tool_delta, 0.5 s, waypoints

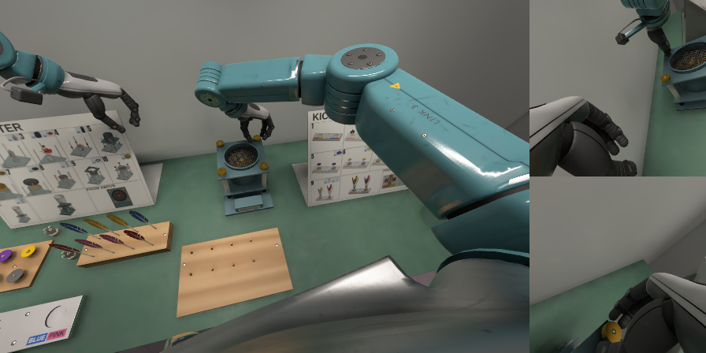R -27 380 452, 0 100 0, 87 -1 49, 30, tips 16 24 124, 21 69 125, 3 69 125. L -358 284 385, 0 100 0, -57 0 -82, 19, tips 15 -30 125, 21 -64 126, 4 -64 125. Base. Head -19 53. Camera 536, 0 80 60, 100 0 0

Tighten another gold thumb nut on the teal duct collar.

R501499494500500461501t500500500i500500500m501500500 L500500500500500500501t500500500i500500500m500500500 B500500500 E501500
